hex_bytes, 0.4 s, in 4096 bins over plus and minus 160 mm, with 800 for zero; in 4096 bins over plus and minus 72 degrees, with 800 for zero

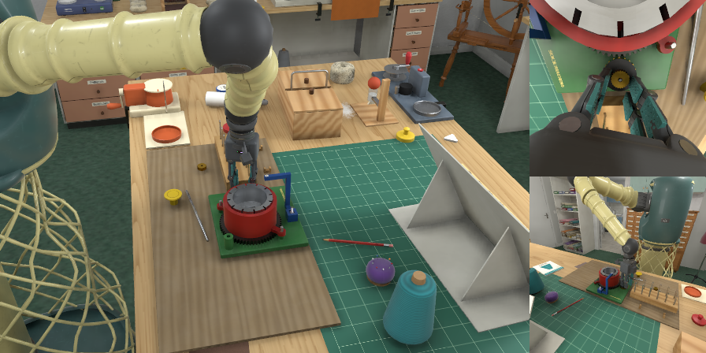R -54 852 1153, 0 100 0, -99 0 12, 32. Base. Camera 919, 0 58 81, 100 0 0

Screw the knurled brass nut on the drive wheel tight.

80A84D8098027FE5AAB61800800800
